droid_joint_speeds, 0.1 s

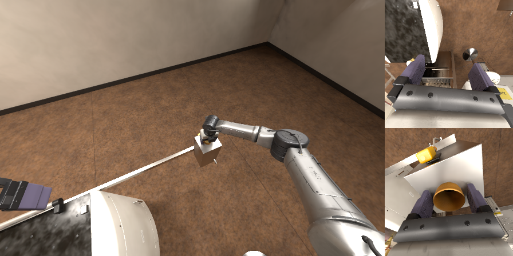R joints 62 32 -88 77 -111 72 -133, 564 -202 1119, 0 0 -100, 0 -100 0, 72. L joints -9 121 32 134 126 -83 53, 316 305 1561, 0 0 -100, 0 -100 0, 94. Torso joints 698. Head -14 57. Camera 227 -17 1834, 52 -13 -84, -25 -97 0

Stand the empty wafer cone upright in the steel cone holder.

[-0.01, -0.01, 0.00, -0.02, 0.00, -0.01, -0.01, 0.19, 0.01, -0.01, 0.00, 0.01, 0.00, 0.00, 0.00, 0.00, 0.001, 0.00, 0.00]
